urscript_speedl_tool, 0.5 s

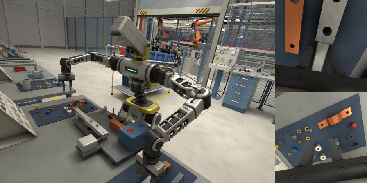R -506 441 1115, 0 100 0, 81 0 58, 36. L 96 561 463, 0 100 0, -71 0 70, 42. Base. Camera 588, 3 34 94, 99 -10 0

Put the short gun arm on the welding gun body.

speedl(in_tool([0.000, 0.000, 0.000, 0.00, 0.00, 0.00]), a=5) # right
rq_move(172) # right
speedl(in_tool([0.001, 0.000, 0.019, 0.00, 0.00, 0.00]), a=5) # left
rq_move(251) # left
set_base([0.000, 0.000, 0.000])
